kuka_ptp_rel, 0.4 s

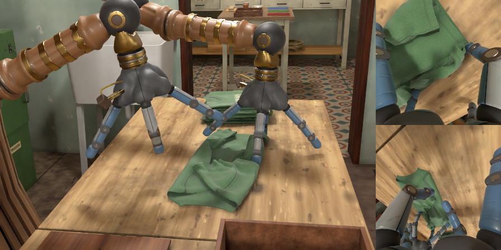R joints 5 -10 -4 127 2 -105 -102, 492 -233 114, 20 5 -98, -20 98 1, 33, tips 0 -27 179, 146 0 157, 0 26 179, -146 0 158. L joints -14 40 -17 46 12 -88 -75, 743 -23 18, -6 0 -100, 20 98 -1, 172, tips 0 94 178, 146 0 157, -1 -98 178, -146 0 157. Torso joints 514. Camera 611 -1204 500, -5 94 -34, 100 4 -3

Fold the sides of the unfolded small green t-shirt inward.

R: PTP_REL {A1 0.00, A2 0.04, A3 0.00, A4 -0.05, A5 0.01, A6 -0.01, A7 0.00}
R: GRIP(33.4)
L: PTP_REL {A1 -0.02, A2 0.07, A3 0.02, A4 -0.15, A5 0.01, A6 0.06, A7 -0.02}
L: GRIP(89.7)
L: SET_thumb({thumb_x 0.0, thumb_y -34.5, thumb_z -0.5})
L: SET_index({index_x -10.5, index_y 0.0, index_z 7.6})
L: SET_middle({middle_x 0.3, middle_y 46.1, middle_z -1.9})
L: SET_ring({ring_x 10.8, ring_y 0.0, ring_z 8.2})
